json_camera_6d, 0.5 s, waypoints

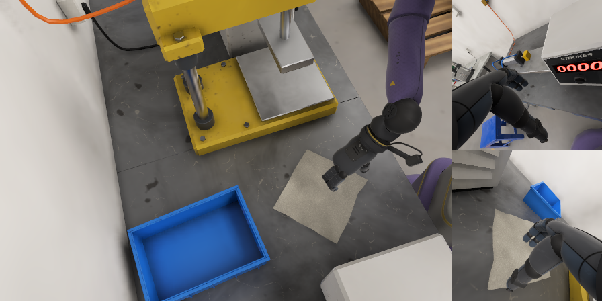R 280 64 853, 10 46 88, -91 40 -10, 68, tips 17 -9 105, 26 74 107, 7 74 107. L 527 222 547, 14 39 91, 47 -84 28, 83, tips 17 11 104, 26 -92 107, 7 -92 107. Camera 868, -11 -45 -89
{"right": {"position": [0.280, 0.064, 0.853], "rotation": [0.395, 0.797, -0.457, -0.913, 0.397, -0.097], "gripper": 0.068, "thumb": [0.017, -0.009, 0.105], "index": [0.026, 0.074, 0.107], "middle": [0.007, 0.074, 0.107]}, "left": {"position": [0.527, 0.222, 0.547], "rotation": [-0.873, -0.383, 0.302, 0.466, -0.838, 0.283], "gripper": 0.083, "thumb": [0.017, 0.011, 0.104], "index": [0.026, -0.092, 0.107], "middle": [0.007, -0.092, 0.107]}}

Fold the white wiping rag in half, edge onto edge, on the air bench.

{"right": {"position": [0.309, 0.060, 0.844], "rotation": [0.215, 0.862, -0.459, -0.971, 0.239, -0.006], "gripper": 0.041, "thumb": [0.017, 0.009, 0.106], "index": [0.026, 0.065, 0.106], "middle": [0.007, 0.066, 0.106]}, "left": {"position": [0.528, 0.222, 0.547], "rotation": [-0.873, -0.383, 0.302, 0.466, -0.838, 0.284], "gripper": 0.083, "thumb": [0.017, 0.011, 0.104], "index": [0.026, -0.092, 0.107], "middle": [0.007, -0.092, 0.107]}}
